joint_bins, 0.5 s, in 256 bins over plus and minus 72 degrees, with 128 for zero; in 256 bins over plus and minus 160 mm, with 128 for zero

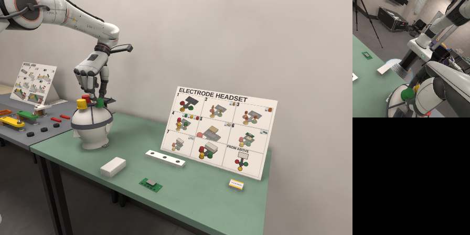R joints -13 57 44 -64 156 118, 642 123 979, 0 -1 -100, -99 -15 0, 13, tips 14 41 176, 24 89 178, 10 64 89, -14 61 79, -31 60 72. Torso joints 531. Base. Camera 81 -528 1210, 84 42 -36, 46 -89 4

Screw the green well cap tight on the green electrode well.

129 129 127 127 130 129 1 130 128 128 128 128 128 128 128 128 128 128 128 128 128 128 128 128 128 128
